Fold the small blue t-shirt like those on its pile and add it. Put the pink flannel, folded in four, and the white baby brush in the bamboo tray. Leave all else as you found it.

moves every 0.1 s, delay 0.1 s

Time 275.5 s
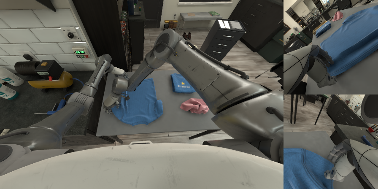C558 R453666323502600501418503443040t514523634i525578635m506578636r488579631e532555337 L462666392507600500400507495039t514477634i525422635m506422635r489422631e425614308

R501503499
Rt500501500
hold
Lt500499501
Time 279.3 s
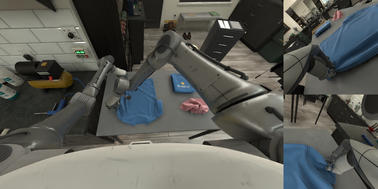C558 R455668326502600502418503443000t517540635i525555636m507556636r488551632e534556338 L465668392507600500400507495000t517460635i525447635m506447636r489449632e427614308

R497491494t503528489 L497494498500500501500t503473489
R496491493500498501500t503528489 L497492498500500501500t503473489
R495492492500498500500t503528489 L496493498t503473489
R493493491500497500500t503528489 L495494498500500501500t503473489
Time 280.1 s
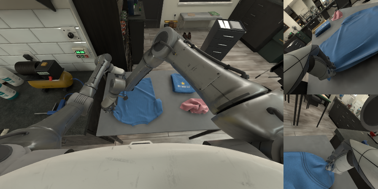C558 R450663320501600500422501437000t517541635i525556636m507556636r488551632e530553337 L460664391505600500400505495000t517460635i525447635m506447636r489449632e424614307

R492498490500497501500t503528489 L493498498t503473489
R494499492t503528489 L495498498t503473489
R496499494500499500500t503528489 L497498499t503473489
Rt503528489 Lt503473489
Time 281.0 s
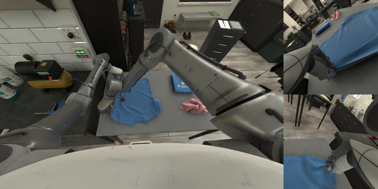C558 R446662316500600500424500435000t517541635i525556636m507556636r488551632e526553335 L457664391504600500400504495000t517460635i525447635m506447636r489449632e422614307

R503495499500502500500t503528489 L502498499t503473489
R506490500500504500500t503528489 L503497499500500501500t503473489
R510484501500508500500t503528489 L504496499t503473489
R515479500500511500500t503528489 L505495499500499501500t503473489
R519478501500513500500t503528489 L506494500500499501500t503473489
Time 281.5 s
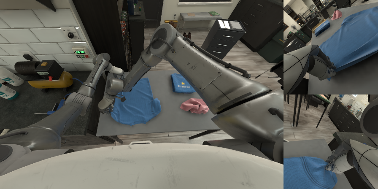C558 R448659316500600500420500439000t517541635i525556636m507556636r488551632e529550337 L458663391503600500400503495000t517460635i525447635m506447636r489449632e422614307

R522479502500515500500t503528489 L506494500500499502500t503473489
R524482502499517500500t503528489 L507495500500499502500t503473489
R526484503499517500500t503528489 L507496500500499502500t503473489
R527487503500516500500t503527489 L507497500500499502500t503473489
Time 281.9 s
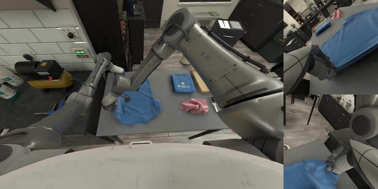C558 R456650317500600500409500458000t517541635i525556636m506555636r488551632e541541340 L460661392501600500400501493000t517460635i525447635m506447636r489449632e423613308

R527489503500516500500t503527489 L507497500500499503500t503473489
R526493502500517500500t503527489 L507497500500499503500t503473489
R526496503500517500500t503527489 L506497500501499503500t503473489
R525499502500516500500t503527489 L506499500500499502500t503473489
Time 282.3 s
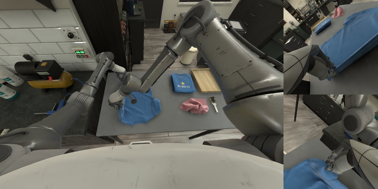C558 R466646319500600500402500478000t517541635i525556636m506555636r488551632e555539342 L462661392498600499400498492000t517460635i525447635m506447636r489449632e425613308

R523501502500516500500t503527489 L506500500500499502500t503473489
R522503502500517499500t503527489 L506500500500499502500t503473489
R522504502500517499500t503527489 L506500499500499502500t503473489
R522505502500516500500t503527489e523512498 L506500499500498502500t503473489
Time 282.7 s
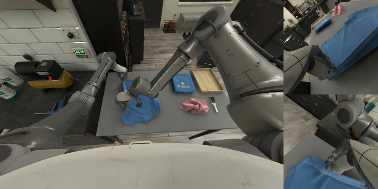C558 R477646321500600500400500506000t517541635i525556636m506555636r488551632e567542342 L464661393494600499401494490000t517460635i525447635m506447636r489449632e426613309

R521506502500516500500t503527489 L506500500500498502500t503473489
R521507502500517500500t503527489 L505501500500499502500t503473489
R521508501500517499500t503527489 L505500500500499503500t503473489
R521511501500516499500t503527489 L504502499t503473489
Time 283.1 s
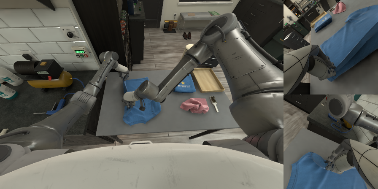C558 R486648322500600499405500530000t517541635i525555636m506555636r488551632e577547341 L466660393492600499401491488000t517460635i525447635m506447636r489449632e427613309

R521514502501516499500t503527489 L504502499500499502500t503473489
R519516501501516500500t503527489e515525494 L504502499500498502500t503473489
R517517501500515500500t503527489e513523494 L504501500500498502500t503473489
R515516501500512500500t503527489e510520494 L503501500t503473489
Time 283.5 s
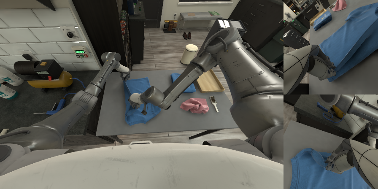C558 R494654323500600500414500551000t517541635i525555636m506555636r488551632e585556339 L468662393488599498402488486000t517460635i525447635m506447636r489449632e429613309

R511513500500509499500t503527489 L502501499500500501500t503473489
R506508499500505499500t503527489 L501500499t503473489
R502504498500502500500t503527489 Lt503473489
Rt503527489 Lt503473489
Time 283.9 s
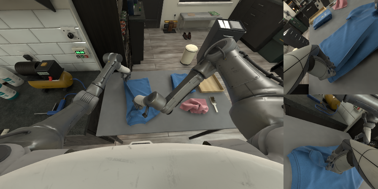C558 R499660324500600499422500563000t517541635i525555636m506555636r488551632e588563337 L469663393487599498402486485000t517460635i525447635m506447636r489449632e430613310

Rt503527489 Lt503473489
R499499499t503527489 Lt503473489
R499502497500501500500t503527489 L500500499t503473489
R498506494500504500500t503527489 L500502499501500499500t503473489
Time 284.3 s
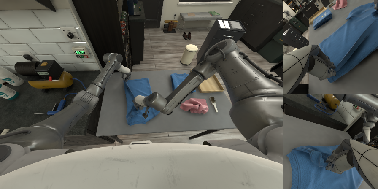C558 R499660324500600500423500564000t517541635i525555636m506555636r488551632e589564337 L469663393487599498402486485000t517460635i525447635m506447636r489449632e430614310

R497510492500506499500t503527489 L500503499501500498500t503473489
R497512491500506499500t503527489 L500503499500500498500t503473489
R498510492500505500500t503527489 L501503499500500498500t503473489
R499505494500503500500t503527489 Lt503473489
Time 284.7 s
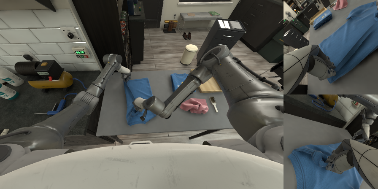C558 R498664322500600500428500570000t517541635i525556636m506555636r488551632e587570336 L469665393489599498402489485000t517460635i525447635m506447636r489449632e430614309

Rt503527489 Lt503473489
Rt503527489 Lt503473489
R499501498t503527489 Lt503473489
Rt503525490i497485494m499493497r500501500 Lt503474490i497513495m499508496r500499500
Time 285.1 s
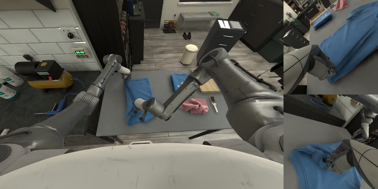C558 R498665321500600500430500571000t517541635i525556636m506555636r488551632e587572336 L470665393490599498402489485000t517460635i525447635m506447636r489449632e430614309

R500500497t501513494i499495497m500502498r500509501 L500499500t501486494i499503498m500499498r499491501
R501500496t499494498i500511500m500513500r500519501 L501499500t499505498i500487501m500489498r500483501
R502501496t497484499i500518500m500517500r500522500 L502499500t498516499i499480501m501475502r500479501
R502501496t497481500i499519499m500516499 L503499500500500499500t497519500i499480499m500480500r500487499
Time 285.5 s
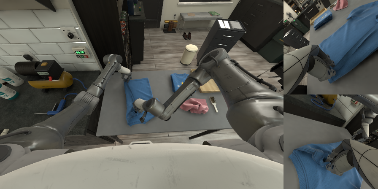C558 R498665321500600500430500571001t517542634i526559636m506560635r488560632e587573336 L470666393490599498402489485000t517458634i526442636m506442635r488440632e431614309

R502500496m500511499r500509499 L505499499t498513501i499487499r500491499
R502500495t499496500i499505499m500505500 L505499499501500499500t499504500i499495499m500498498r500495499
R503501495 L505499499501500499500i500499500
R503501495i500499500e501499500 L505500499t500499500
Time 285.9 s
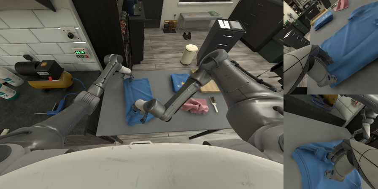C558 R499665319500600500430500571037t514524634i525577635m506577635r488577631e588573335 L472666394491600499402491485036t514476634i525423635m507423635r489424631e431614309

R504500495 L506500500500500499500
R504500495 L507500500500500498500
R504500494 L507499500
R504500493 L507498500501500498500e501497504
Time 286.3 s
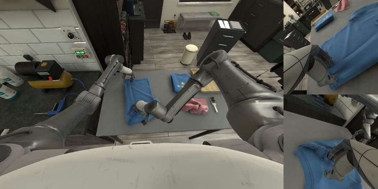C558 R501666317500600500430500571036t514525634i525576635m506577635r488577631e589574335 L474666394493600498401493485036t514475634i525423635m507423635r489423631e433614310

R505499493 L508498500e498496504
R505499493 L508499500500500498500e499495505
R505500493 L508499500e503495503
R504500494 L506499499500500498500
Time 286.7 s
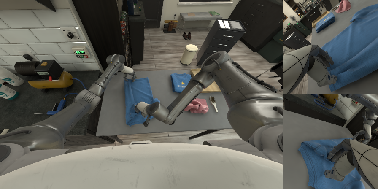C558 R503665315500600500429500571036t514525634i525576635m506577635r488577631e590575334 L477666395495600499401495485036t514475634i525423635m507423635r489423631e432613311

R503500496 L505499499
R502497496 L503497499
R502491497 L504490500
R503484498e503486503 L504483499
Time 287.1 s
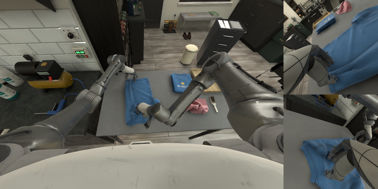C558 R504665313500600500429500571036t514525634i525576635m506577635r488577631e591576334 L480665395496600499401496485036t514475634i525423635m507423635r489423631e433613311

R506476500500499500500e507478503 L504475499501500499500
R509470502500497500500e512469503 L504471498501500498500
R513470506500496500500e518463501 L506471498500500497500
R514475507500496500500 L507477497500500498500
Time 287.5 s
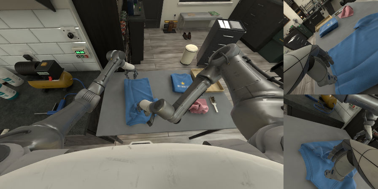C558 R507655314500600500428500569036t514525634i525576635m506577635r488577631e594567335 L482655395498600500401498485036t514475634i525423635m507423635r489423631e432612311

R510486504 L505487498
hold
L500499499
hold
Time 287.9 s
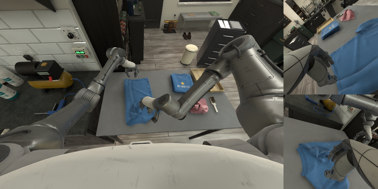C558 R511650316500600500426500567036t514525634i525576635m506577635r488577631e600559334 L484651395499600500401499485036t514475634i525423635m507423635r489423631e432611312

R499499499
hold
R499499499
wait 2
R506497501500498500500 L498497494t500499500r500501500
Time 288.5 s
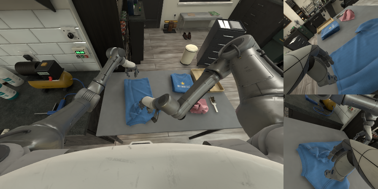C558 R510650316500600500426500567036t514525634i525576635m506577635r488577631e599559334 L484651395499600500401499485036t514475634i525423635m507423635r489423631e432611312

R514494505500496500500 L496494489t501496500i500504500m500503501r500504500
R524491509500494500500 L494492483500501500500t501495500i500505500m500504501r500505500
R531489513500492500500e535469483 L493490478500502500500t501495500i500505500m500504500r500504500
R534488517500490500500e537463479 L493490474i500501500m500501500
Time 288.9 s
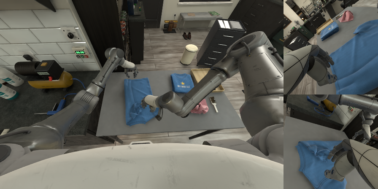C558 R514649317500600500423500564036t514525634i525576635m506577635r488577631e607554331 L483649392500600500401500485031t515473634i525425635m507425635r489426631e430614309

R533489521500489500500e532464478 L494492472499502499500t501491498i499505499m500503499
R527491524500489500500e524470481 L496495471499502499500t500499500i500501500m500501500
R520494526500489500500e515479486 L499498470499502500500t500494498i500505499m500503499
R513497529500489500500 L502500470t499504501i500499500m500501500
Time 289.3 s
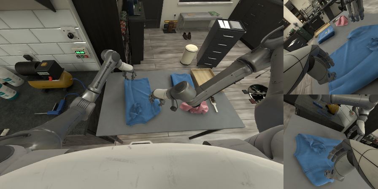C558 R529644327500600500414500551036t514525634i525576635m506577635r488577631e620540323 L480646380500600500401500488019t516465633i524431635m507429635r489429631e424620302

R509499533500489500500 L504501469499501500500
R506499536500490501500 L506501469
R505500539500490501500 L507502469499501500500
R504500542500490501500 L509501469
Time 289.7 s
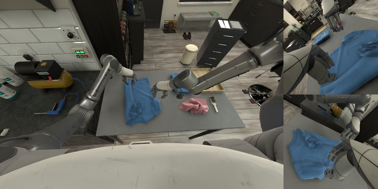C558 R534643341499600500407499536036t514525634i525576635m506577635r488577631e622535320 L482646367500600500401500489022t515469634i524430635m507430635r489429631e422626294

R502501543501489501500 L509502470500502500500
R501501543501489501500 L510503470e504511482
R500501542501490501500 L510503470
R498501541501491501500 L511503471499501499500
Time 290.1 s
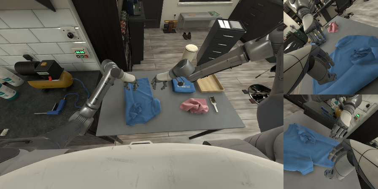C558 R535644359498600500402498521036t514525634i525576635m506577635r488577631e618537324 L486647355500600501400500491023t515469634i524430635m507430635r489429631e422631286

R495503538500491501500 L511503472
R489504538500491501500 L512504473499501500500
R484506539501492501500 L514505473
R479509538501492501500 L516506473500502500500
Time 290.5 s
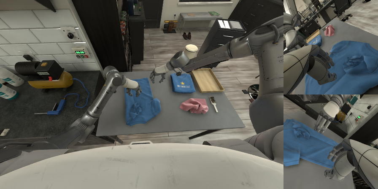C558 R533645376496600499400496507036t514525634i525576635m506577635r488577631e609543330 L491649344500600500400500492023t515469634i524430635m507430635r489429631e423635279

R476511535501492501500 L518508474e511509485
R475513532501492501500 L519510475e512509485
R476515527501493500500 L518510477499501500500
R479516521501494500500 L515511481499502500500e500503494
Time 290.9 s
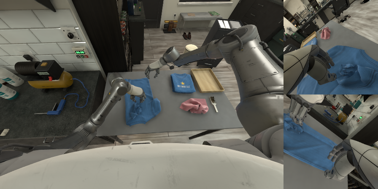C558 R524650391494600499400494494036t514525634i525576635m506577635r488577631e593554337 L498652333500600500400500493023t515469634i524430635m507430635r489429631e427639272

R483517514501494500500 L513511486e493499499
R488516508501496500500 L509511490e493499499
R491515503501497500500 L506510494
R496508500 L503506496
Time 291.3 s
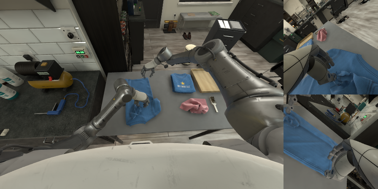C558 R517657399493600498401493486036t514525634i525576635m506577635r488577631e578566339 L504657327499600500400499495023t515469634i524430635m507430635r489429631e426640269

hold
R500498499
hold
hold
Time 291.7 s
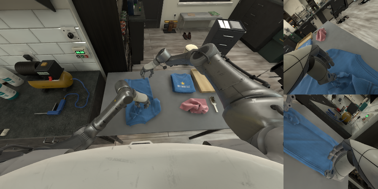C558 R515660399493600499401493484036t514525634i525576635m506577635r488577631e575570339 L505659326500600499400500495023t515469634i524430635m507430635r489429631e426640269

hold
L499500500
hold
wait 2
L499506498
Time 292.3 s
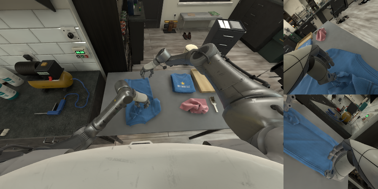C558 R516660399493600499401493485036t514525634i525576635m506577635r488577631e575569339 L505659326500600499400500495023t515469634i524430635m507430635r489429631e426640269

L499513498
L498516497
L499514497
L499509498
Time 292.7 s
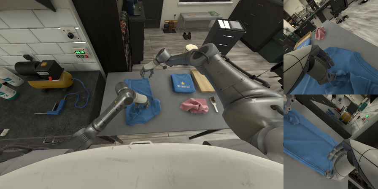C558 R516660399493600499401493485036t514525634i525576635m506577635r488577631e575569339 L504663326500600499400500495023t515469634i524430635m507430635r489429631e425641267

hold
hold
hold
L501499499t500497500i500501500m500503500r500503500
Lt501495500i500503500m500504500r500505500
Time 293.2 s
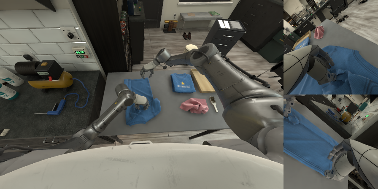C558 R516660399493600499401493485036t514525634i525576635m506577635r488577631e575569339 L504666326500600499400500495023t515469634i524430635m507430635r489429631e425641265

L502499499m500504500r500505500
Lt501496500i500503500m500504500r500505500
L502499499t501496500i500503500m500504500r500505500
Lt501496500i500503500m500505500r500505500
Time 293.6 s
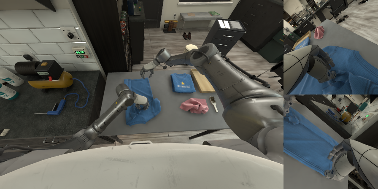C558 R516660399493600499401493485036t514525634i525576635m506577635r488577631e575569339 L505666326500600499400500495013t516463634i524433635m507435635r489435631e425641266

L501499499t501496500i500503500m500505500r500505500
L501499499t501496500i500504500m500505500r500505500
Lt501496500m500505500r500505500
Lt501496500i500504500m500505500r500505500
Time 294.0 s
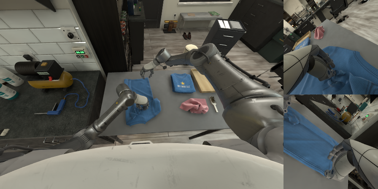C558 R516660399493600499401493485036t514525634i525576635m506577635r488577631e575569339 L505666326500600499400500495004t517459634i524437635m507441635r489441632e426641266

L500500499t501496500i500504500m500505500r500506500
Lt501496500i500504500m500505500
Lt501496500i500504500m500504500
Lt501495500i500505500
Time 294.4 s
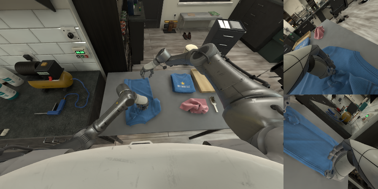C558 R516660399493600499401493485036t514525634i525576635m506577635r488577631e575569339 L506666326500600499400500495000t518455635i525442635m507447636r489448632e426641266

Li500505500
Li500506499
L500499499t501493497i499504498m499503498
L501496499t502487495i498507497m499505497
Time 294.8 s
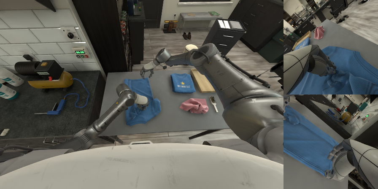C558 R516660399493600499401493485036t514525634i525576635m506577635r488577631e575569339 L506666326500600499400500495000t518455636i526444636m507447636r489448632e426641266

L503494499501501500500t502481493i497509496m499506497
L506494498501502500500t502481494
L509495498500503500500t502481494
L511497497500504500500t502481494
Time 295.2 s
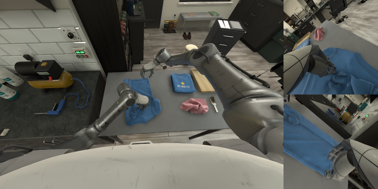C558 R516660399493600499401493485036t514525634i525576635m506577635r488577631e575569339 L507664325500600500400500497000t517455636i524447635m506449635r489448632e427641267

L511499497500505500500t502481493
L509500496500504500500t502481493
L506500497500503499500t502481493
L503499498t500499499i501499500m501496500r500496500
